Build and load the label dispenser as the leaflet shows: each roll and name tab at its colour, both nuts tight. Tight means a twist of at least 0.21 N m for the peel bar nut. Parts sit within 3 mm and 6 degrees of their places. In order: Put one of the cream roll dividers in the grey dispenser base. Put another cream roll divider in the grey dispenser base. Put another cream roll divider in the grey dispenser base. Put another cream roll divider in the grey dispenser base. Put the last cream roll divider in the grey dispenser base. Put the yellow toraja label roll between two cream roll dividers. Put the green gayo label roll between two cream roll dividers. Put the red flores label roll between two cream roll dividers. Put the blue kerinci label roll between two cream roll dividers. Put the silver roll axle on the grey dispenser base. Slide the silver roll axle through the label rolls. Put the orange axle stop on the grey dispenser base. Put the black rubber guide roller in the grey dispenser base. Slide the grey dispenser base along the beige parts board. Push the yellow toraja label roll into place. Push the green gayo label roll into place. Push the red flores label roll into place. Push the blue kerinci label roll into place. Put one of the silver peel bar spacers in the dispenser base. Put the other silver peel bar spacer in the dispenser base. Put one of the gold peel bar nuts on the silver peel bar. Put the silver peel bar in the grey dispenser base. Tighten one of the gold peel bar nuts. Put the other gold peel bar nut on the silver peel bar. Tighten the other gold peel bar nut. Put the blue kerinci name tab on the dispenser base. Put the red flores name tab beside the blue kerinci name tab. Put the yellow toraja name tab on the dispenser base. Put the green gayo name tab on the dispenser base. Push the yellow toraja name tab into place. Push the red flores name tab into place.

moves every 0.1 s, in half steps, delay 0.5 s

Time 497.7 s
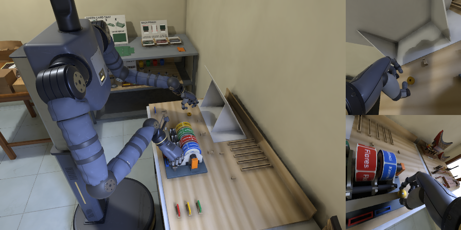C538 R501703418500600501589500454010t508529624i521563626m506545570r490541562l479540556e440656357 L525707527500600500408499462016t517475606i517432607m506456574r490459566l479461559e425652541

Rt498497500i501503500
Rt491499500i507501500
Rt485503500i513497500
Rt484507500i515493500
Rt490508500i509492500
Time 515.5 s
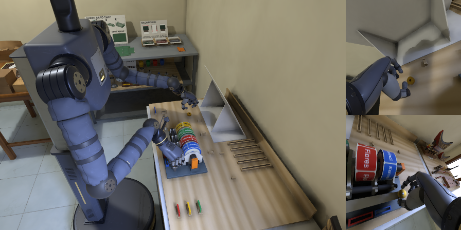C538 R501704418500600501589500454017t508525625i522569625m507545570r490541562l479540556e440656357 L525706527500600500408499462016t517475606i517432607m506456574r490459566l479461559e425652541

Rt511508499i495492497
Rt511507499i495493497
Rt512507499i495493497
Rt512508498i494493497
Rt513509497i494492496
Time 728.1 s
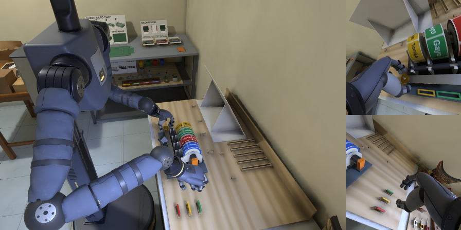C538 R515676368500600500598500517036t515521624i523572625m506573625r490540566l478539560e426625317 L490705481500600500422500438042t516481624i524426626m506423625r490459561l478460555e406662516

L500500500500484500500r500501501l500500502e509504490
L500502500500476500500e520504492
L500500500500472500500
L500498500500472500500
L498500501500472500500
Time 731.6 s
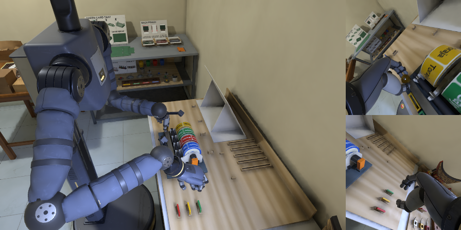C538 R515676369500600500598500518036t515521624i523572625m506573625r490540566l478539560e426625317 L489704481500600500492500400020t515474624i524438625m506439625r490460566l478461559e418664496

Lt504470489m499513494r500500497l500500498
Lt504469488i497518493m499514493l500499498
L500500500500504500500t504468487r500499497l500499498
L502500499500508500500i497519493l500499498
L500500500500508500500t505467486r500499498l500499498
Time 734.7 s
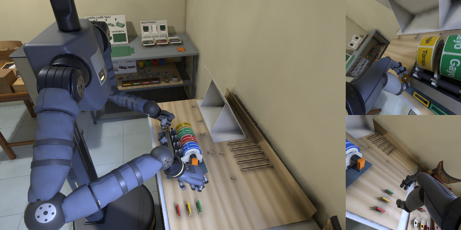C538 R515677368500600500598500518036t515521624i523572625m506573625r490540566l478539560e426625317 L489704481500600500454500411017t517471624i525438626m505441625r490457556l478458551e414664508

L501500502500510500500
L501500502500510500500
L501500502500510500500
L501500502500510500500
L503500501500510500500t498468486m500512495
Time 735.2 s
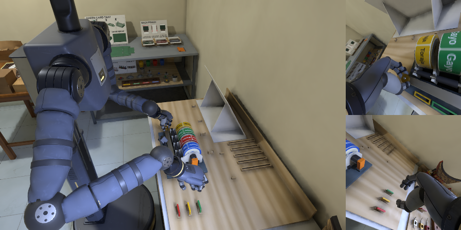C538 R515676368500600500598500518036t515521624i523572625m506573625r490540566l478539560e426625317 L489704481500600500446500416017t517471624i525438626m505441625r490457556l478458551e414663511

L502500499500510500500
L500500500500510500500
L500500500500512500500
L501500502500512500500
L501498502500510500500
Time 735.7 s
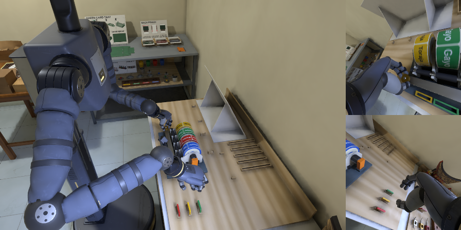C538 R515676368500600500598500518036t515521624i523572625m506573625r490540566l478539560e426625317 L489704481500600500439500421017t517471624i525438626m505441625r490457556l478458551e413663514

L500498500500510500500
L501498502500510500500t496468486i495521491
L501498502500510500500
L501498502500510500500
L499500503500510500500
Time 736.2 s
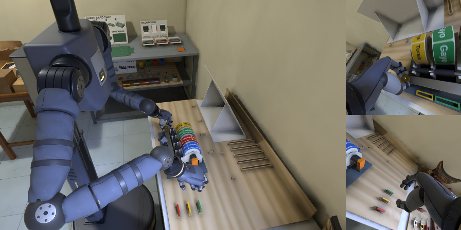C538 R515676368500600500598500518036t515521624i523572625m506573625r490540566l478539560e426625317 L489704481500600500432500427016t517471624i525438626m505441625r490457556l478458551e413662517

L499500503500510500500
L501500502500510500500
L501500502500512500500
L501498502500510500500t495468486e506494519
L501500502498506501500
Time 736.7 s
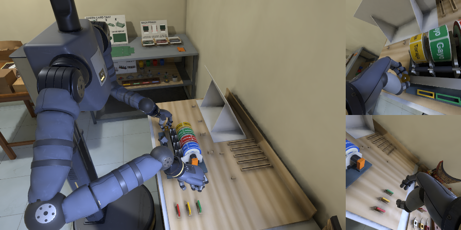C538 R515677368500600500598500517036t515521624i523572625m506573625r490540566l478539560e426625317 L489704481500600500426500432017t517471624i523437626m504441625r490457556l478458551e412662520

hold
L500498500500502500500
hold
Lt494468486
hold
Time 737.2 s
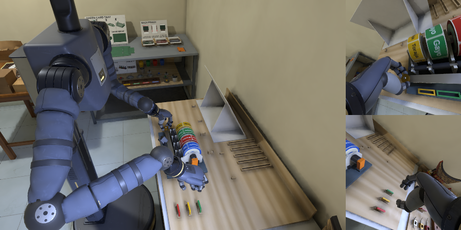C538 R515676368500600500598500518036t515521624i523572625m506573625r490540566l478539560e426625317 L489704481500600500421500439017t517471624i523437626m504441625r490457556l478458551e413661523

hold
L501500502
hold
hold
L501500502500504500500
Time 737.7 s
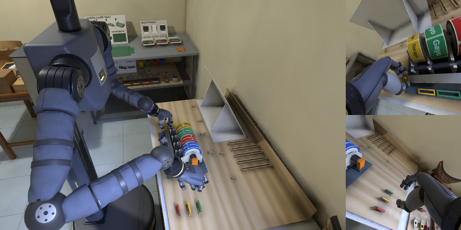C538 R515677368500600500598500518036t515521624i523572625m506573625r490540566l478539560e426625317 L489704481500600500421500439017t516471624i523437626m504441625r490457556l478458551e413660524

L501500502500508500500
L501498502500510500500
L501498502500510500500
L501498502500510500500t494468486
L501498502500512500500
L500498500500512500500
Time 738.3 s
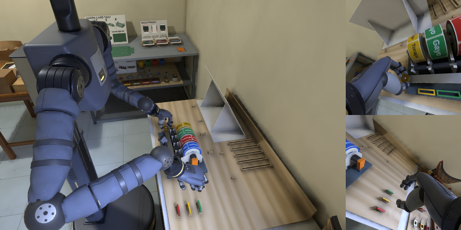C538 R515677368500600500598500518036t515521624i523572625m506573625r490540566l478539560e426625317 L489704481500600500420500439017t515471624i523437626m504441625r490457556l478458551e413660524

L498498501500510500500
L499498503500510500500
L499498503500510500500
L500498500500508500500
Lt516482493i498519493m500510494
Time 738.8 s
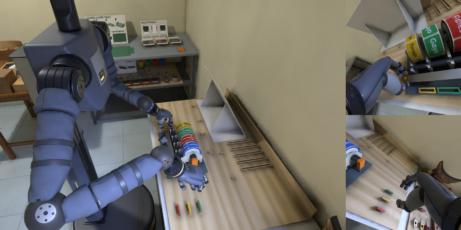C538 R515677368500600500598500517036t515521624i523572625m506573625r490540566l478539560e426625317 L489704481500600500416500446017t514471624i523437626m504441625r490457556l478458551e413659527

L491500493499504503500t515488496i498519493m500513493
L488500492499504503500t514489497m500514493
L488502492499504503500t513489496m500515493
L490502491498506501500t512488495i495519493m498516492
L489504489498508501500t512488495m496517492
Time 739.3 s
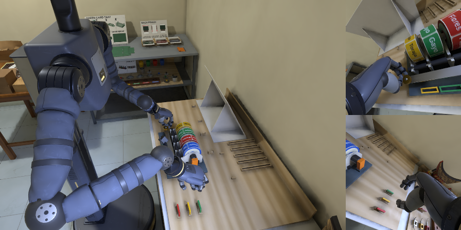C538 R516677369500600500598500518036t515521624i523572625m506573625r490540566l478539560e426625317 L490704482501600501412501452000t502451616i522441625m505445624r490457556l478458551e413658530

L487504488499508503500t511487495i495519492
L487504490499508503500i496520492m495518492
L485504491499510503500t511487494i498521491m495518491
L483504490499510503500t512486493
L483506490497510503500t511485493i495519492m495518491
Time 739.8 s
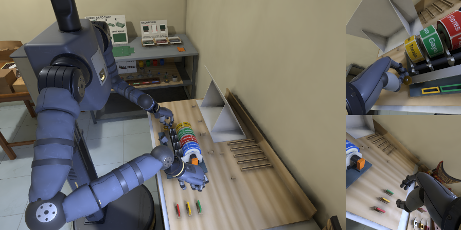C538 R516677369500600500598500518036t515521624i523572625m506573625r490540566l478539560e426625317 L491703482501600501411501455000t506448616i524444625m510444625r490457556l478458551e413658531

L483506490497510503500m497519490
L483506490499510503500
Lt512484492i496521491m497519490
Lm497519490
hold
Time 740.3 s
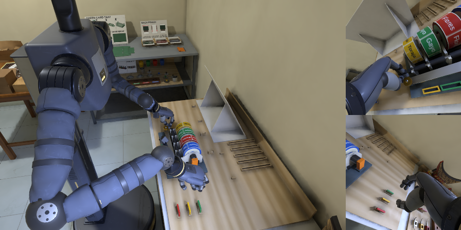C538 R516677369500600500598500517036t515521624i523572625m506573625r490540566l478539560e426625317 L492703482501600501408501461000t506448617i524447626m507445626r490457556l478458551e414657533

Lt512483491m498520489
hold
hold
Lm497520489
hold
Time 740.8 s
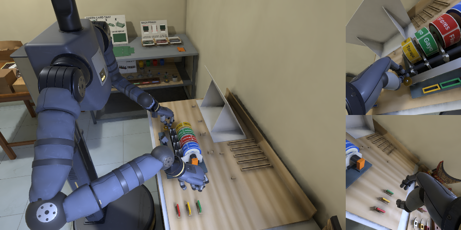C538 R516677369500600500598500518036t515521624i523572625m506573625r490540566l478539560e426625317 L492703482501600501406502466000t506448618i526447626m506445626r490457556l478458551e414656535

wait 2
L484504493
L489500494
L491496495
L492492497t512482491
L492486497
L490484497
L493486499i497507496
L501504502500500500500i500500499
Li500500499
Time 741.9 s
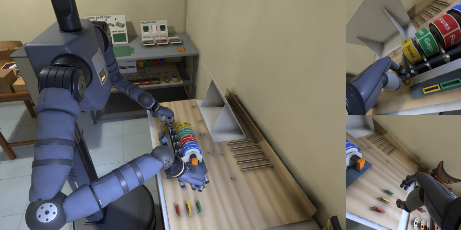C538 R516677369500600500598500517036t515521624i523572625m506573625r490540566l478539560e426625317 L492703482501600500406501466000t506449619i526449626m507447626r490457556l478458551e414656535

Li500501499
Li500501500
hold
L500500500500498500500t511483492m497517490
L500500500500494500500t510497498i502493502m499506495r500502502l501501502
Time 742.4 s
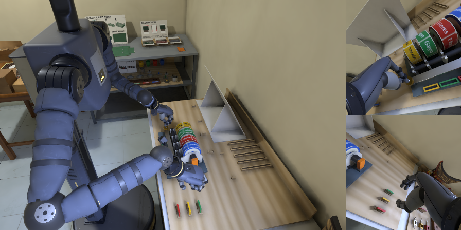C538 R515676368500600500598500518036t515521624i523572625m506573625r490540566l478539560e426625317 L491700482500600500406500467000t507449619i520463619m507447626r490457556l478458551e415656535

L497500499500488500500t506518504i503477506m500487500r500501505l501503504
L497500499500482500500t507529506i502467506m499480500r500502509l501502507
L497498499500476500500t503530505i503469504m499482500
L497498499500472500500t504520502m499489499l500500503
L497498497500472500500t502510500i502493500r500500502l500500502
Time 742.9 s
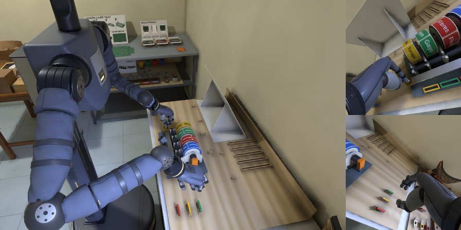C538 R515676368500600500598500518036t515521624i523572625m506573625r490540566l478539560e426625317 L491701482500600500406500466000t507449619i519462620m508447626r490457556l478458551e415656535

L497498497500472500500t502504500
L497498497500472500500r500501501
L496498500500470500500e503510466
L496498500500470500500
L499496498500472500500t500499500
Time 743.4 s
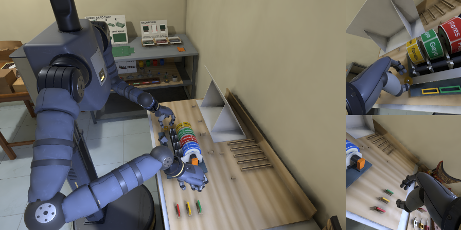C538 R515676368500600500598500518036t515521624i523572625m506573625r490540566l478539560e426625317 L491700481500600500413500450036t513478624i523427625m507427626r490459565l479460558e413659528

L498498496501472502500
L497498497501472502500
L497498497500476500500
L498498501502482499500
L498500501500488500500
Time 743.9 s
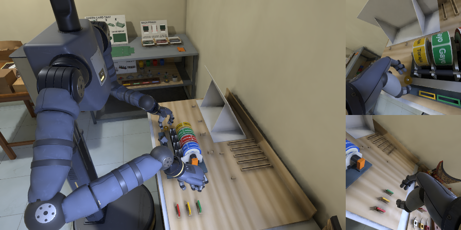C538 R515677368500600500598500517036t515521624i523572625m506573625r490540566l478539560e426625317 L490700481501600500430500429042t515482624i524425626m507425625r490460566l479461559e413662519

L500500500500494500500
hold
hold
hold
L499502503
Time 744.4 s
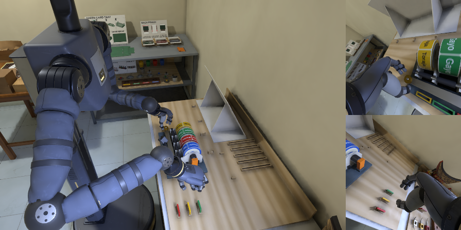C538 R515677368500600500598500518036t515521624i523572625m506573625r490540566l478539560e426625317 L489699480500600500448500415041t515481624i524425626m507425625r490460566l479461559e414664510

L500508504
L502512504
L501512502
L500512500
L500510500
L500510500
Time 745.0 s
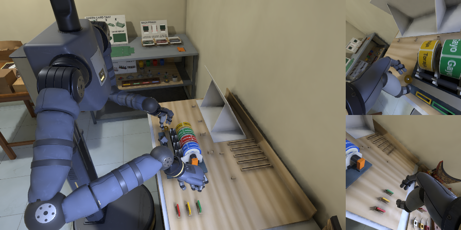C538 R515677368500600500598500518036t515521624i523572625m506573625r490540566l478539560e426625317 L489700481500600500450500413041t515481624i524425626m507425625r490460566l479461559e414664509

L500510500
L500508500
L500504500
L500502500
L500502500
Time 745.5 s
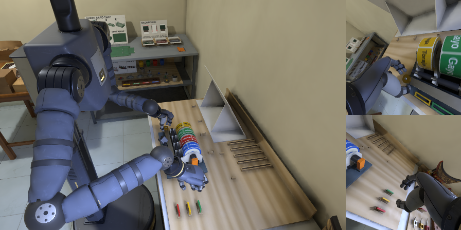C538 R515677368500600500598500518036t515521624i523572625m506573625r490540566l478539560e426625317 L489703481500600500450500413041t515481624i524425626m507425625r490460566l479461559e413664509

hold
hold
hold
Lt500496500i500506499m500505500
hold
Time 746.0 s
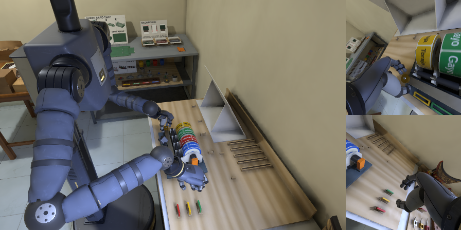C538 R515677368500600500598500518036t515521624i523572625m506573625r490540566l478539560e426625317 L489704481500600500450500413041t515481624i524425626m507425625r490460566l479461559e413664509

L502500499t500496500i500505500m500505500
Lt500497500i500504500m500505500
Lt500497500i500504500m500505500
Lt500497500i500505500m500505500
Lt500496500i500504500m500505500
Lt500496500i500504500m500505500
Lt500501500i500504500m500505500
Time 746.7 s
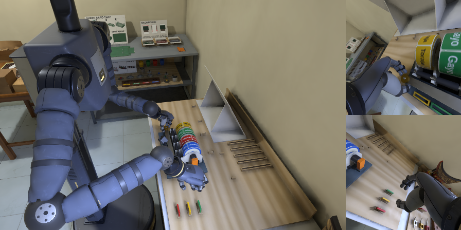C538 R515676368500600500598500518036t515521624i523572625m506573625r490540566l478539560e426625317 L489705481500600500450500413032t515477624i524431625m507431625r490460566l479461559e413664509

Lt500495499i499502499m500502499
Lt502481495i498508497m499508496r500499498l500500498
Lt503469489i498513495m499513493r500500497
Lt504467487i498515495m499514493r500500497l501500497
Lt505471488i498515495m499513494r500500497
Lr500500497l501499498
Lt506473488m500509496r500500497l500500498
